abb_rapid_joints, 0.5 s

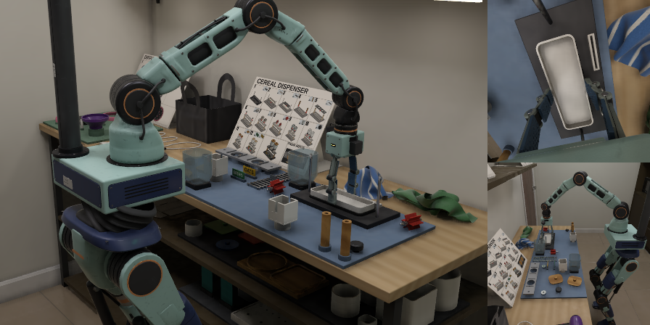R joints 20 52 0 83 0 45 -109, 574 -196 55, 0 0 -100, 100 -1 0, 67. Torso joints 390. Base. Camera -706 -1271 669, 62 73 -30, 76 -64 1
MoveAbsJ [19.7,52.2,-0.2,82.8,0.3,44.8,-109.3], vmax, fine, tool0;
g_MoveTo 66.9;
Set_torso [389.9];
Set_base [0.0,0.0,0.0];

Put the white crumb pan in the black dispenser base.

MoveAbsJ [19.9,53.0,-0.1,82.3,0.2,44.5,-109.5], vmax, fine, tool0;
g_MoveTo 54.7;
Set_base [0.0,-0.1,0.0];
